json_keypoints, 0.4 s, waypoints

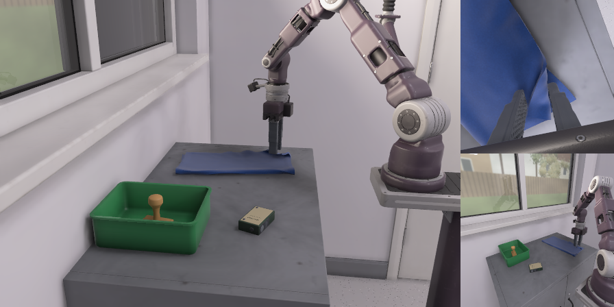R 414 -306 38, 0 0 -100, -24 -97 0, 30. Camera 376 897 455, 13 -93 -34, -99 -14 0
{"arm": {"points": [414.3, -306.0, 157.7, 420.0, -281.4, 37.7, 407.8, -330.3, 37.7]}}

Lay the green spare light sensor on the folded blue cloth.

{"arm": {"points": [415.8, -269.3, 192.4, 419.6, -242.0, 72.4, 411.9, -296.8, 72.5]}}
